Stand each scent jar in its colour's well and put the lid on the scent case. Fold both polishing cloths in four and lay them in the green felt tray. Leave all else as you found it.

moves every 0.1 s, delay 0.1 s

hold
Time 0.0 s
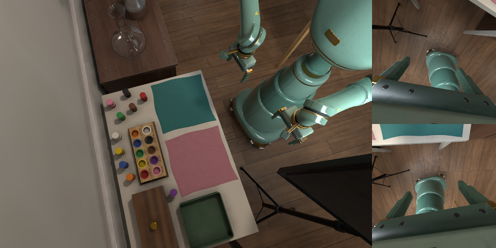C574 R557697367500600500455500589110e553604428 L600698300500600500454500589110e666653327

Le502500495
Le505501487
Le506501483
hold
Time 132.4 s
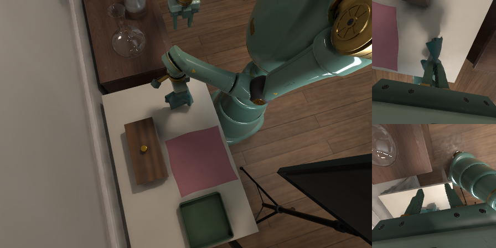C574 R498673405493600498596507527050e523589469 L495692341500600500472500596007e564646319

hold
L500498500
hold
hold
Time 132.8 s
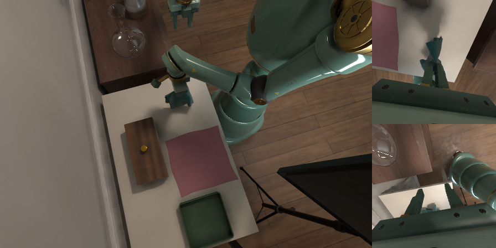C574 R498673405493600498596507527050e523589469 L495693341500600500472500596007e564646319

hold
hold
hold
hold
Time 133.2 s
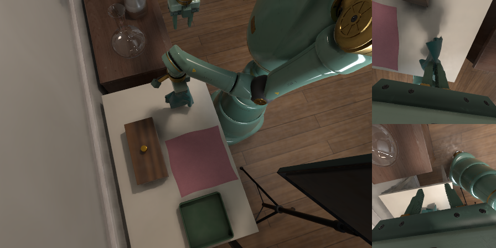C574 R498673405493600498596507527050e523589469 L495693341500600500472499596007e564646319

hold
hold
hold
hold
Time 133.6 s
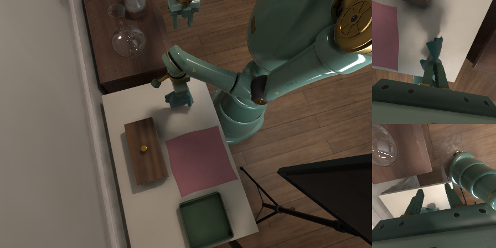C574 R498673405493600498596507527050e523589469 L495693341500600500472499596007e564646319

hold
hold
hold
hold
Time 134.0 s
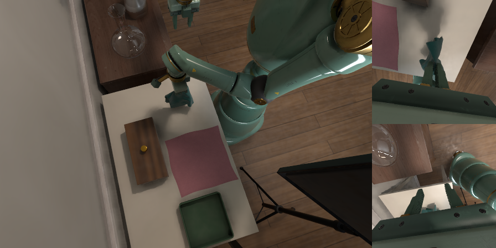C574 R498673405493600498596507527050e523589469 L495692341500600500472499596007e564646319

hold
L502496492499500500500
L503491484498500501500
L505487476498500502500
L507485469497500502500
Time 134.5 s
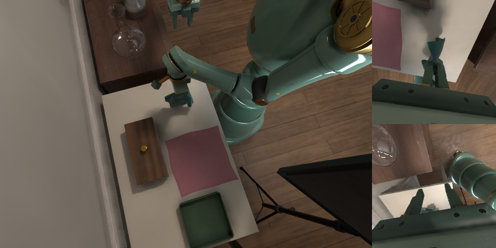C574 R498673405493600498596507527050e523589469 L496690336498600499473501596007e566647317

L507486466497500502500
L507489466497500501500
L506492465497500501500e507502483
L507496464497500500500e507501479
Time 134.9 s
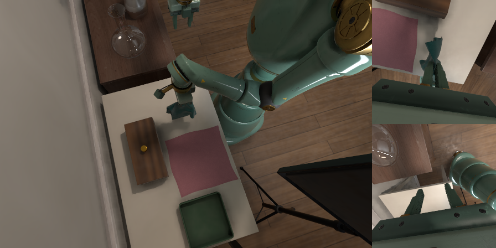C574 R498673405493600498596507527050e523589469 L499684322495600495473503596007e571648312

L507498463498500500500
L507498463498500500500
L507498463497500500500
L507498464497501500500
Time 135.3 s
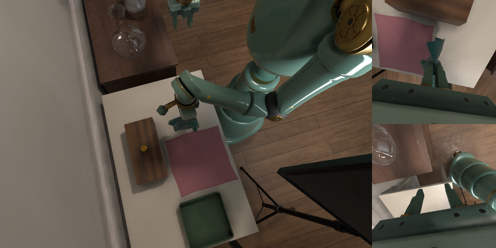C574 R498673405493600498596507527050e523589469 L501683305495600492473507596007e574648303

L507498467
L505498471498500501500
L504499478
L504499484498500500500
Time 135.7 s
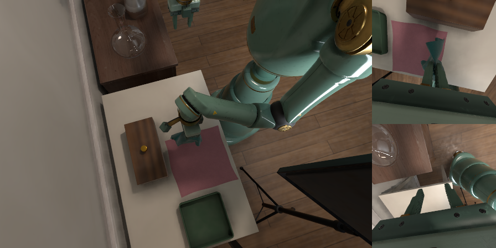C574 R498673405493600498596507527050e523589469 L504683292494599489473509596007e577647295

L502499492
hold
hold
hold
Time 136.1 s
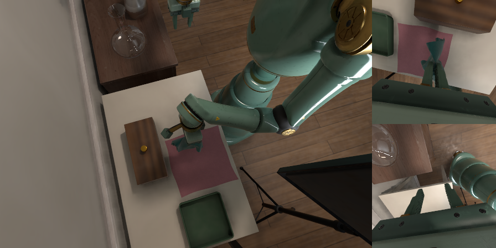C574 R498673405493600498596507527050e523589469 L504683289494599488473510596007e578647294

hold
L499499498
L497498490500499500500
L493496479500498500500e491498498
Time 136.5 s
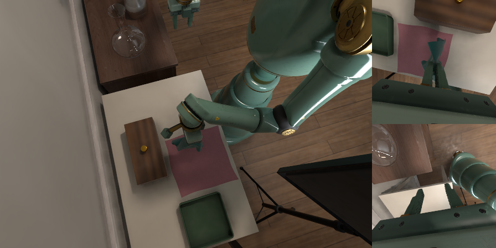C574 R498673405493600498596507527050e523589469 L504683288494599488473510596007e577646293

L490493466499498499500e484498500
L488491453499497498500e478496499
L489488441498496499500e473493497
L492485429498496499500e469490494
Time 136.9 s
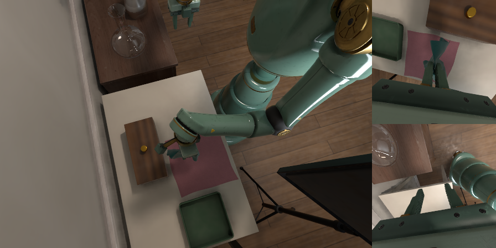C574 R498673405493600498596507527050e523589469 L499680271497599487469512594007e568644293

L498483418498495498500e464485489
L507482411497495497500e464480483
L519483408496496497500e469477477
L531488412496497497500e476477475
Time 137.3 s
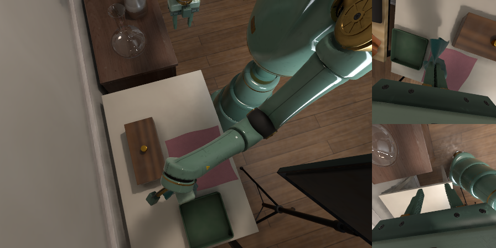C574 R498673405493600498596507527050e523589469 L500673235501599484463515592003e552636285

L539496423496499497500e484479477
L541505439496501497500e491485482
L539512456496503497500e495491490
L534516470496505497500e497496497
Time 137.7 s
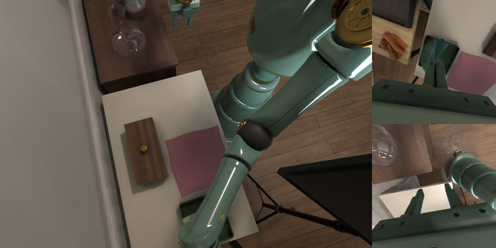C574 R498673405493600498596507527050e523589469 L516673204505598482464519591003e547629277

L527517482496506497500e498500502
L519516491497505498500e498502505
L512512496498504498500e498502505
L506507498498503499500e498501503
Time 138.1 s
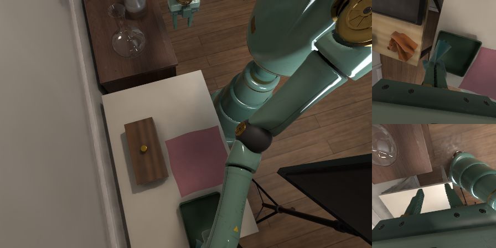C574 R498673405493600498596507527050e523589469 L526681198506597478471523593003e546628278

hold
L501500500
hold
hold
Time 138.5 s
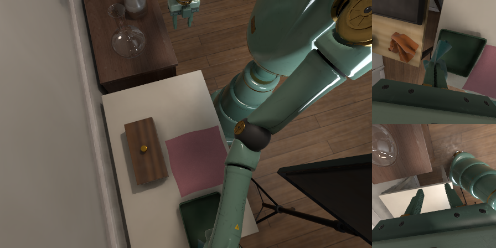C574 R498673405493600498596507527050e523589469 L526682197506597477474524593003e546629279

hold
hold
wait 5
R501502500e500502500 L501502500e500502499
R501509500e499508500 L501509500e499509499
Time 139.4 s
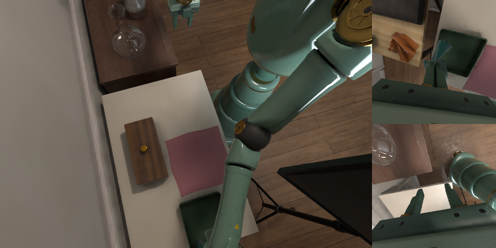C574 R498673405493600498596507527050e523589469 L526682197506597477473524593003e546629279

R500517500e498515500 L500516500500500499500e499517499
R500520500e498518500 L500520500e498521500
R500519500e498518500 L500519500e498521500
R500513500e498513500 L500513500e498516501
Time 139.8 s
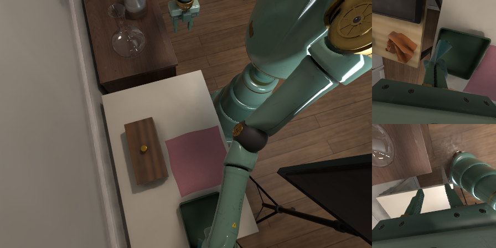C574 R498681405493600498596507527050e522597469 L527690197507597477474524593003e546637279

Re499505500
hold
hold
hold
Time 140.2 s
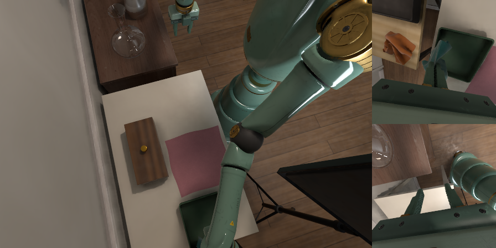C574 R498683405493600498596507527050e522598469 L526692197507597477474524593003e545639279

hold
hold
L500503503
L499507506
L497510508
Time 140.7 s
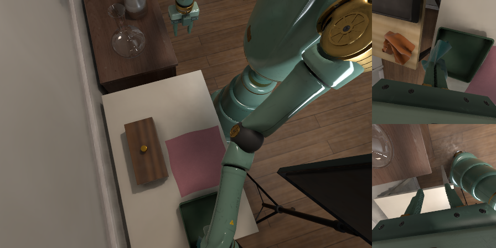C574 R498683405493600498596507527050e522598469 L526693198507597477474524593003e546639280

L497512510501500501500
L497513511
L497513512501500500500
L497513512501500500500
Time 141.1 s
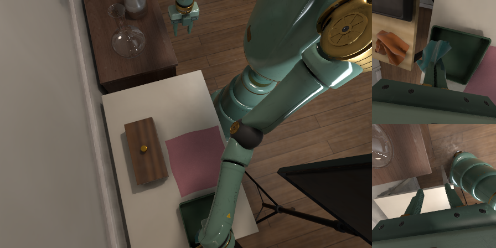C574 R498683405493600498596507527050e522598469 L525699203506597478473523594003e546642283

L497512512501500501500
L497512512502500501500
L497513512
L497513511502500500500
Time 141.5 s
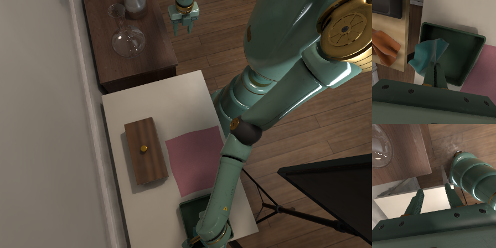C574 R498683405493600498596507527050e522598469 L523705208506598480473521594003e547643286

L497512511502500501500
L497512512503500501500
L497512512503500501500
L497512511503500501500
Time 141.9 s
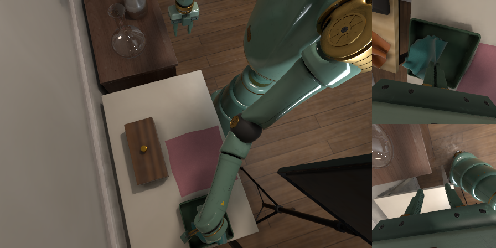C574 R498683405493600498596507527050e522598469 L522710213505599484473517595003e547644288

L497512511
L497512512503501501500
L497512512504501501500
L497512511504500501500
